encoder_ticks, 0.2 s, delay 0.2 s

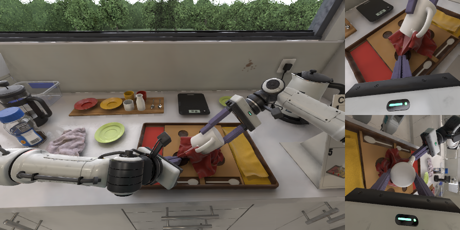R joints 68 49 -65 76 125 -87 -148, 478 -163 86, -23 75 -62, 24 66 71, 76. L joints 72 30 -93 127 30 -69 67, 431 -34 26, 54 -43 -72, -62 -78 0, 2. Torso joints 333. Base. Head -3 39. Camera 155 -4 464, 78 -4 -63, -5 -100 0
2820,2601,1305,2917,3470,1062,370,76,2862,2385,991,3495,2395,1257,2806,2,333,0,0,2048,2013,2491

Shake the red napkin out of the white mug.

2821,2600,1304,2916,3470,1060,370,67,2860,2386,991,3494,2393,1259,2805,42,333,0,0,2048,2013,2492
